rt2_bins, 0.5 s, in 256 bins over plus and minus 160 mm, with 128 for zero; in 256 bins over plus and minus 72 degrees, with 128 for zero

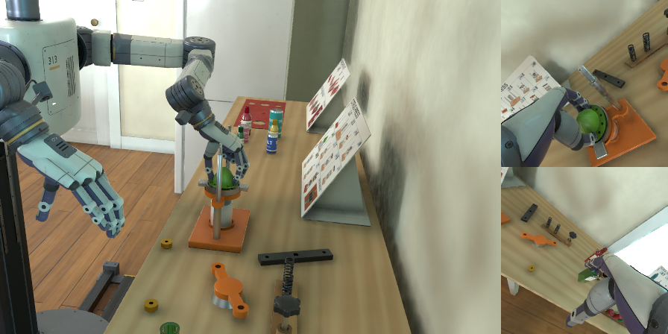R 384 -485 270, 0 0 -100, 100 0 0, 96, tips 15 -12 123, 21 106 124, 4 106 125, -13 107 122, -28 104 102. L 537 -13 157, 1 1 -100, -100 0 -1, 45, tips 15 -15 124, 24 -74 125, 7 -75 125, -10 -43 56, -22 -42 51. Base. Camera 686 -1105 636, -7 92 -38, 99 10 7

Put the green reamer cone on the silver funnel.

0 128 128 128 128 128 128 0 128 128 128 128 128 128 128 128 128 128 128 128 128 128 128 128 128 118 128 128 128 176 128 128 128 128 128 128 128 128 128 128 128 128 128 128 128 128 128 128
